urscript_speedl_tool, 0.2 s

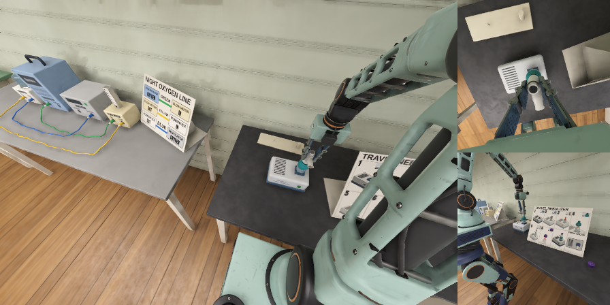R 322 508 381, 2 100 5, 96 0 -28, 28. Base. Camera 708, 0 79 62, 100 0 0

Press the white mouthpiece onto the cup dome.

speedl(in_tool([0.000, 0.000, 0.010, 0.00, 0.00, 0.00]), a=5)
rq_move(255)
set_base([0.000, 0.000, 0.00])
